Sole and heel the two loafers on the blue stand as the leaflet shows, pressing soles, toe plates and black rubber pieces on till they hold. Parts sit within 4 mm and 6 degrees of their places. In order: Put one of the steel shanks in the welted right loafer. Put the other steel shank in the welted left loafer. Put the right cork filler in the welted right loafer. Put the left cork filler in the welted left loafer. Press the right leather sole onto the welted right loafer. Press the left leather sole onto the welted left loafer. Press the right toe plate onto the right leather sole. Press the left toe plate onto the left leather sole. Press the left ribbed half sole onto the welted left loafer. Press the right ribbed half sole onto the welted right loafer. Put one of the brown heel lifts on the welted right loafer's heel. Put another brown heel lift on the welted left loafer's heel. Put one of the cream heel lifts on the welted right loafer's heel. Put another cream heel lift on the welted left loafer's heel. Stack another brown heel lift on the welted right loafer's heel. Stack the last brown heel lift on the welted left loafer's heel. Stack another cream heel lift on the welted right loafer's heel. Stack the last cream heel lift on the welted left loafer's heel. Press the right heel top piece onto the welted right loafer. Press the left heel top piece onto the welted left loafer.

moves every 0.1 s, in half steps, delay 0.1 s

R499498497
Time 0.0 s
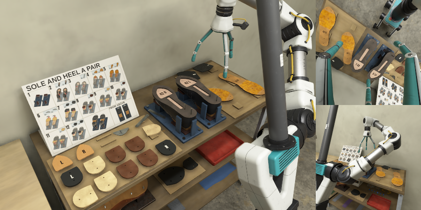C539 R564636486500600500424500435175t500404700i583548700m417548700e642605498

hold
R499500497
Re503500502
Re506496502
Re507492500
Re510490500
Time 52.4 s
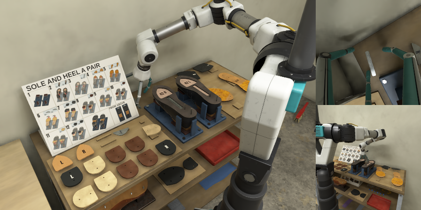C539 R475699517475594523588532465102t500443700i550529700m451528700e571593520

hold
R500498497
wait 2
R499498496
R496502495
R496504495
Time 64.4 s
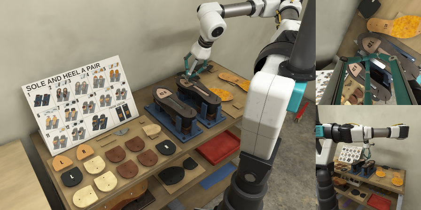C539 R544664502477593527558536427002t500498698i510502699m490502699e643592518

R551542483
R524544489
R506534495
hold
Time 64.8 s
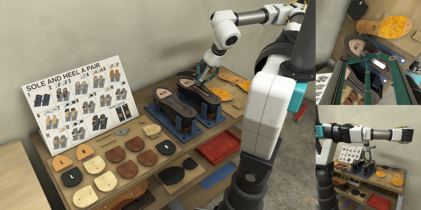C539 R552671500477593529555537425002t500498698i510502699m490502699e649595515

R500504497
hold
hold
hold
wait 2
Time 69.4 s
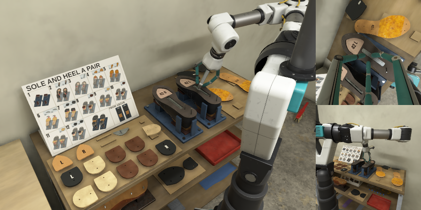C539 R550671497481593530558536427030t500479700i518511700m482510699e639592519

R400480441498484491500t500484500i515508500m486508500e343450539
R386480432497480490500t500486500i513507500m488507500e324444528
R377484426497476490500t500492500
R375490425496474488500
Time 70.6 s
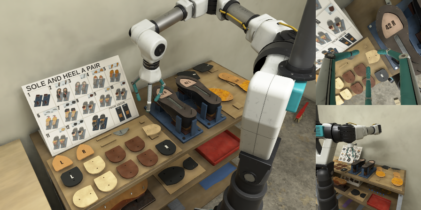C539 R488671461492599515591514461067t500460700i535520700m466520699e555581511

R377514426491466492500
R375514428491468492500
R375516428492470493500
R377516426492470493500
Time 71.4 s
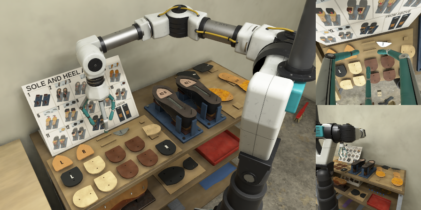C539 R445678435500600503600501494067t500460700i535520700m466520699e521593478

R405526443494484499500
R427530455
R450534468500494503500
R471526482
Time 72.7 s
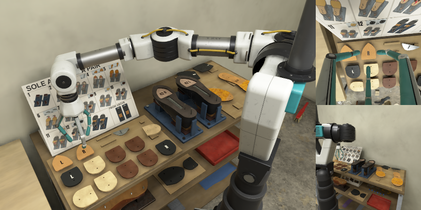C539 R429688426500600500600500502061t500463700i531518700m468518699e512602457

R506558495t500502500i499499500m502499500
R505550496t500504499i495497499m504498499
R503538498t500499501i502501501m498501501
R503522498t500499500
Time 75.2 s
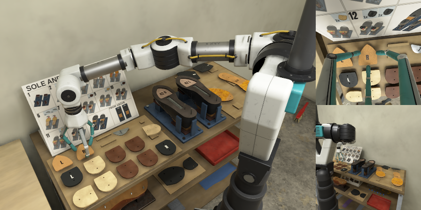C539 R430700426500600500600500502057t500465699i530517700m470517700e513609456

R500502497
hold
hold
Rt500502501m501500500
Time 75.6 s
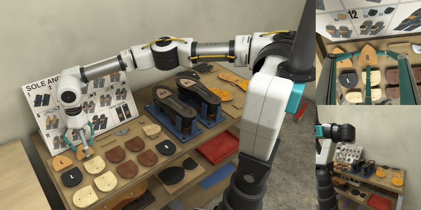C539 R430701425500600500600500502056t500466700i530518700m470518700e512609456

Rt500504501
Rt500501500
Rt500504498i492496498m508495498
Rt500507498i490494498m510494498
Ri490494498m510494498
Rt500506499i490494498m510495498
Rt500507499i489494498m511494498
Rt500509498i487493497m513493497
Rt500510498i486492497m514492497
Rt500511498i485491496m516491496
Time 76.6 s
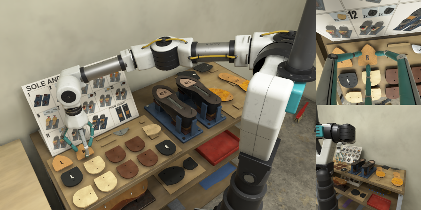C539 R430701425500600500600500502049t500469699i527516699m473515699e512609456

R507490502t500512497i483490495m517490495
R515470509
R532448525
R557438544
R580438564
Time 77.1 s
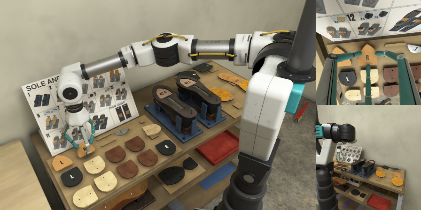C539 R433695428500600500600500502049t500470699i527516699m473515699e515604466

R595442576
R601446581
R604450581
R605452583502500499500
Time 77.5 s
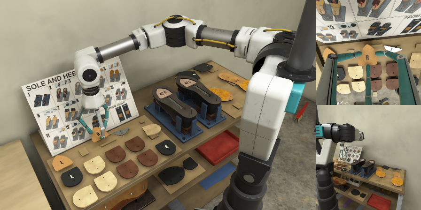C539 R449686441499600500600501502049t500470699i527516699m473515699e528596488

R605454583e587458595
R604454581e596460590
R604456581
R604456581
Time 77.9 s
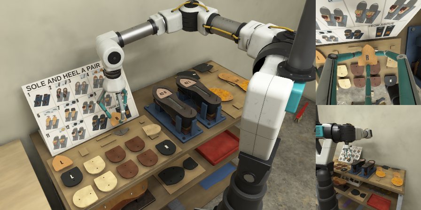C539 R467678456498600501600502502049t500470699i527516699m473515699e544589505

R604456581
R604458581
R605462583502500499500
R604468584
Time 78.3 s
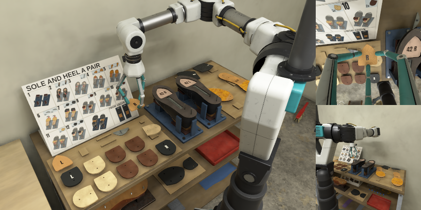C539 R483672469498600501600502502049t500470699i527516699m473515699e559586514

R601478581
R593488574
R583498564e601500525
R568506551
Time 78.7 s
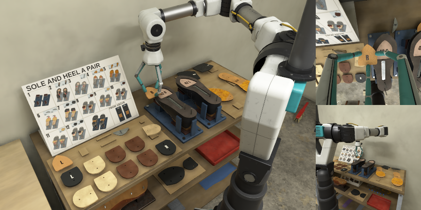C539 R502668486498600501600502502049t500470699i527516699m473515699e585586524

R551514539502498499500
R534514524
R517510512
R507502502500500497500
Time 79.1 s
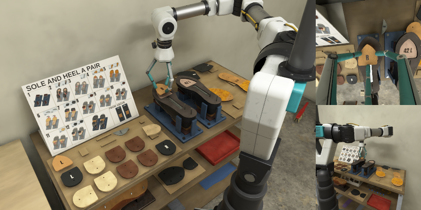C539 R511670493498600502600502502049t500470699i527516699m473515699e593587525

hold
R500498497502500499500
hold
hold
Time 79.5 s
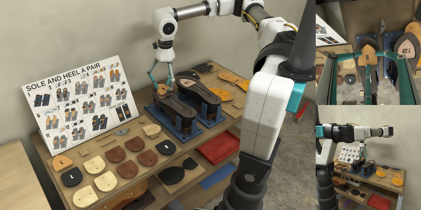C539 R511670493499600502600501502049t500470699i527516699m473515699e593587525

hold
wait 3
R499498496
hold
hold
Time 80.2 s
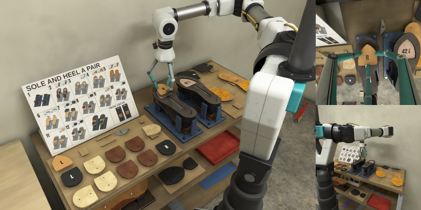C539 R511671493499600502600501502049t500470699i527516699m473515699e593587525

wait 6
R502502496500498500500
R502506496
R500510497
R500510497
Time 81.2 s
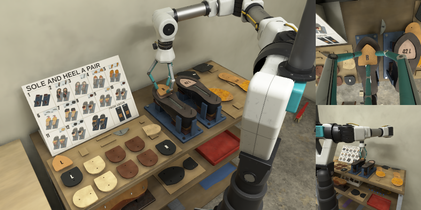C539 R511671493499600502600501503049t500470699i527516699m473515699e593587525

R500510497
R500510497
R500510497
R500508497
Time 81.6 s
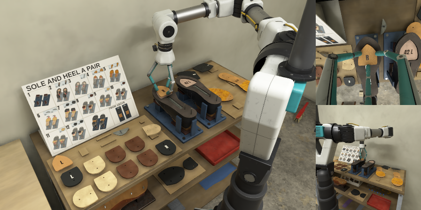C539 R511673493499600502600501503049t500470699i527516699m473515699e593588525

hold
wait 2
Rm517491495
R500496497t500507499i489493497m511494497
Rt500497500i500499499m500500499
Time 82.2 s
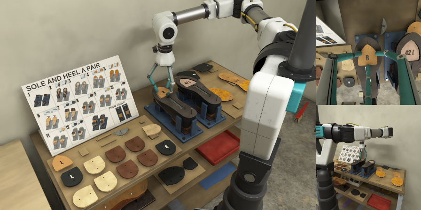C539 R511675493499600502600501503049t500470699i527516699m473515699e592588525

Rt500491501i508503500m493505500
Rt500490501i509505501m491506501
hold
Rm497502500
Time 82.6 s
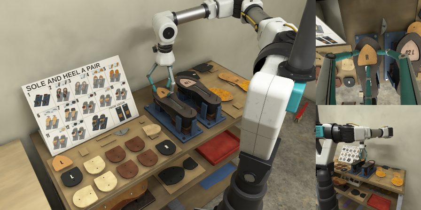C539 R511674493499600502600501503066t500460700i534520699m466520700e592588525

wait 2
R500496497
hold
R500494497
hold
Rm501500500
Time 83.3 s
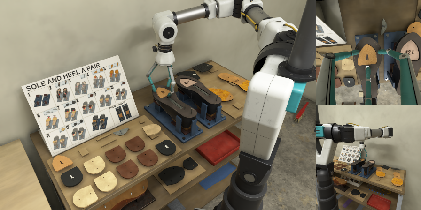C539 R511674493499600502600501503069t500459700i535521700m464521699e592588525

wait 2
R493484498t500506500i495497500m504497500
R484472499500502500500t500511500i490494500m509494500
R470474503498514501500t500512500i489494500m510494500
R459486506497526500500t500512500i489494500m510494500
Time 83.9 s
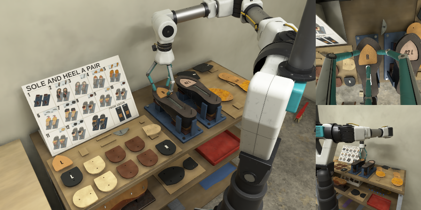C539 R509671493499600502600501503053t500468700i529517700m471517699e591587525

R452500507496532498500t500512500i489493500m510494500
R451506508498532497500t500512500i489493500m510494500
R461510505499522498500t500513500i489493500m510494500
R474512502t500506500i495497500m509495500
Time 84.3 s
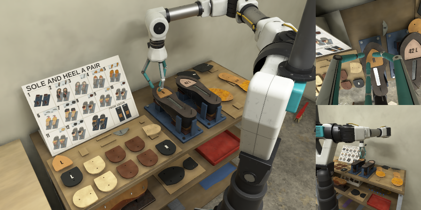C539 R502671495500600500599500487026t500482700i516509700m482510699e585588524

R487510500t500504500i495498500m504498500
R494506499t500502499i497499499
Rt500507498i492495497m505497498
Rt500501500i500499500m502499500
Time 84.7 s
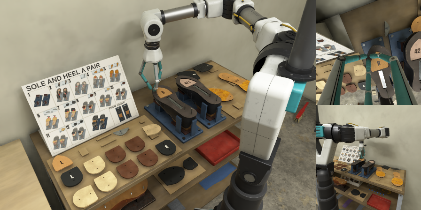C539 R499673495500600500598500482008t500490699i508505699m489506699e582589523

hold
Rt500497501i503502501
hold
hold
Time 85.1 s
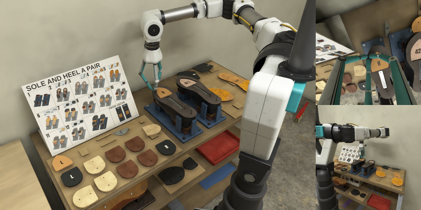C539 R498674495500600500598500482007t500490700i509505699m491505699e582589523

R500500497
R500502497
R500504497
R500506497
R500506497
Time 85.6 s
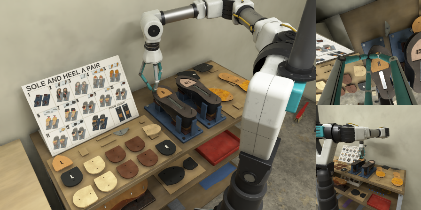C539 R498674495500600500598500482007t500490700i509505699m491505699e582589523

R500504497
R500502497
hold
hold
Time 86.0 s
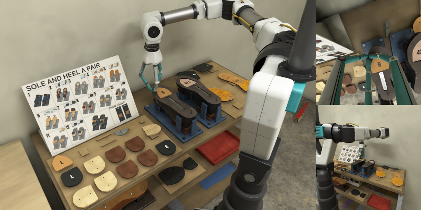C539 R498675495500600500598500482007t500490700i509505699m491505699e582589523

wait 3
R503496498
R505496496
R508496497
R509498495
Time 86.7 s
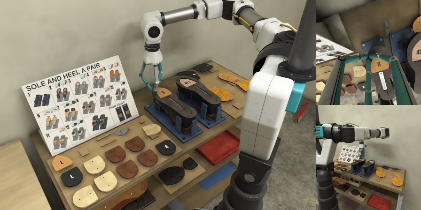C539 R499675495500600500598500482007t500490700i509505699m492505699e582589523

R510498497
R510498497
R509496498
R503494498
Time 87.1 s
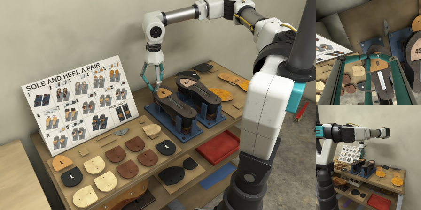C539 R501675495500600500598500482008t500489700i509505699m492505699e584589524

R498492497
R495488496
R498484497
R500482497
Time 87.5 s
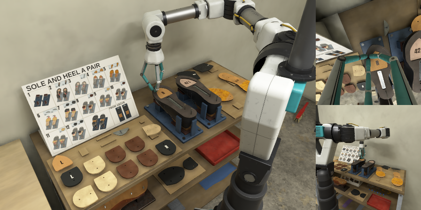C539 R500674495500600500598500482007t500490700i509505699m492505699e583589523

R503482498e506490501
R502484496
R500484497
R500486497
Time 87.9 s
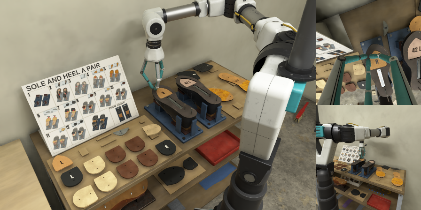C539 R500672495500600500598500482007t500490700i509505699m492505699e584587523

R500488497
hold
R500496497
hold
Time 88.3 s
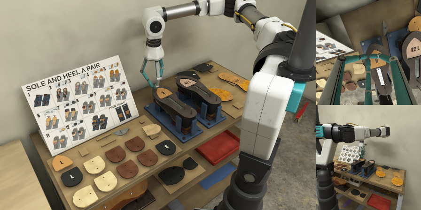C539 R500670495500600500598500482007t500490700i509505699m492505699e584587523

hold
Rt500499500i501501500m499501500
Rt500494500i506503500m494504500
Rt500490500i509505500m491505500
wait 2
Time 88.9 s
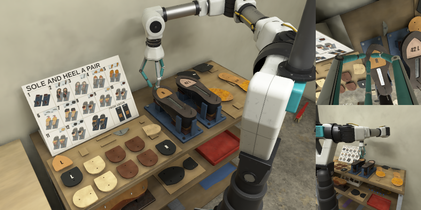C539 R500670495500600500598500482023t500482700i515509699m485509699e584587523

hold
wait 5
R493488475
R483476450
R470462417
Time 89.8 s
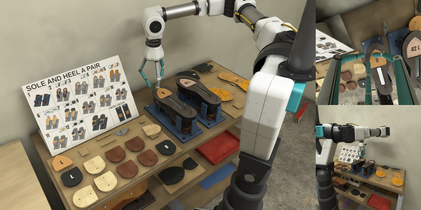C539 R499669492500600500598500482028t500480700i518510699m483510699e581586523

R462454395
R460450387
R460450387
R463454397e431470467
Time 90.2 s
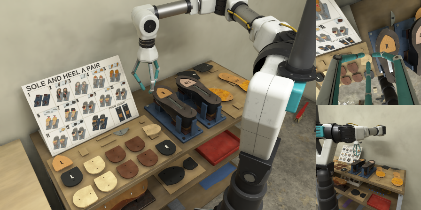C539 R492661474500600500598500482028t500480700i518510699m482510699e569582518

R468460411
R476468430
R484476447
R491484466
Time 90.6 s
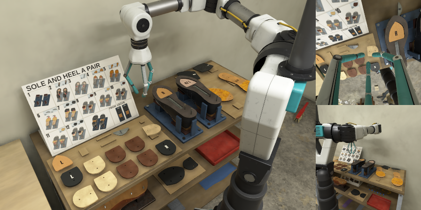C539 R488656462500600500598500482028t500480700i518510699m482510699e560578514

R495490481
hold
hold
hold
B500501500
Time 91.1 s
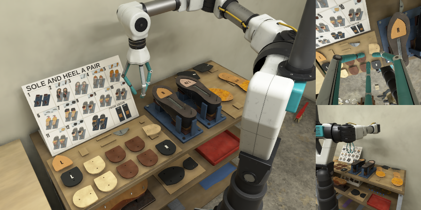C539 R487654459500600500598500482028t500480700i518510699m482510699e557577512

B503509500
B509522500
B514537500
B517546499
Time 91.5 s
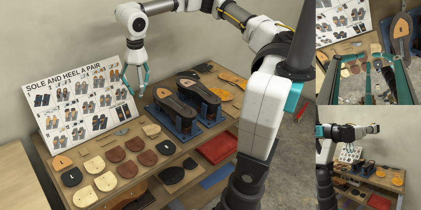C539 R480654455500600499598500482028t500480700i518510699m482510699e549577506

B518549499
B516543500
B512531500
B507515500
